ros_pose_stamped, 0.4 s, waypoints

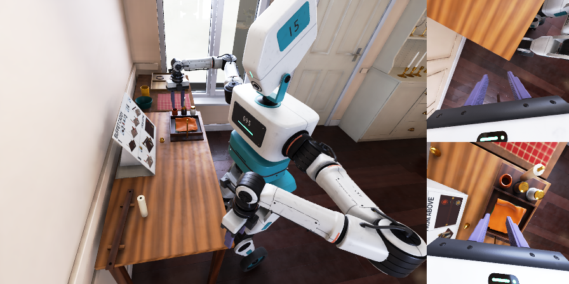R 214 -588 166, 0 -1 -100, -100 4 0, 46. L 340 280 178, 0 0 -100, -94 -33 0, 55. Base. Camera 601 499 837, -41 -65 -64, -88 47 9
right_pose: {position: {x: 0.2137, y: -0.5883, z: 0.1656}, orientation: {x: 0.694, y: -0.720, z: 0.005, w: 0.004}}
right_gripper: {position: 0.0463}
left_pose: {position: {x: 0.3402, y: 0.2803, z: 0.1777}, orientation: {x: -0.816, y: 0.578, z: 0.001, w: 0.001}}
left_gripper: {position: 0.0551}
base: {forward: 0.0000, left: 0.0000, turn_left: 0.000}

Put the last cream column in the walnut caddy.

right_pose: {position: {x: 0.2936, y: -0.4649, z: 0.1657}, orientation: {x: 0.695, y: -0.719, z: 0.002, w: -0.001}}
left_pose: {position: {x: 0.3401, y: 0.2806, z: 0.1775}, orientation: {x: -0.816, y: 0.578, z: 0.000, w: 0.000}}
